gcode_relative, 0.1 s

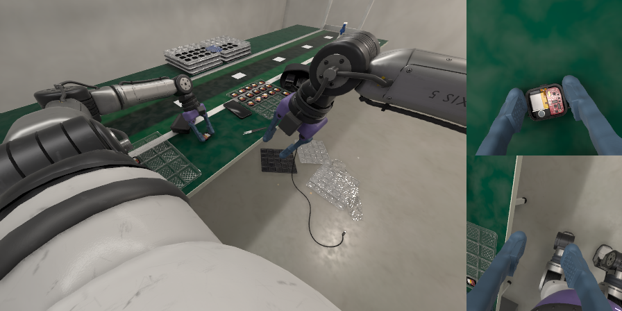R 382 187 205, 1 31 -95, -2 -95 -31, 42. L 398 520 20, 7 -45 -89, -99 -15 -1, 42. Camera 96 55 492, 47 47 -75, 71 -71 0

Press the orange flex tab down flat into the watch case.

T2 G91 G1 X0.0 Y0.0 Z0.0 A0.0 B0.0 C0.0 S25.0
